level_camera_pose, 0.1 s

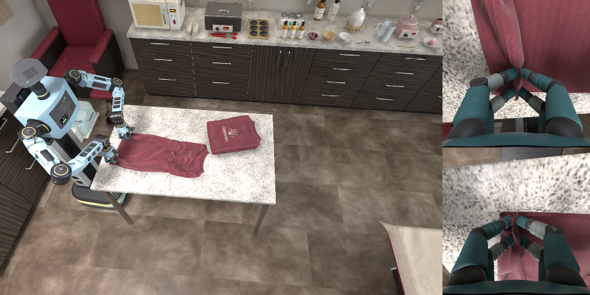R -707 1514 923, 0 100 0, 15 0 99, 0, tips 18 -10 129, 19 7 128, -19 8 129, -19 -9 129. L -656 1512 1114, 0 100 0, -19 0 -98, 1, tips 18 11 129, 19 -6 127, -19 -7 128, -19 9 128. Base. Camera 1540, 1 83 56, 100 -1 0
R323879481500600500515500599000t500500500i500500500m500500500r500500500 L336878528500600500481500402001t500500500i500500500m500500500r500500500 B500500500

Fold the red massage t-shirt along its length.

R323878482500600500511500599000t500516492i500476486m500476485r500524485 L336878527500600500481500402000t500483492i500522487m500524485r500475486
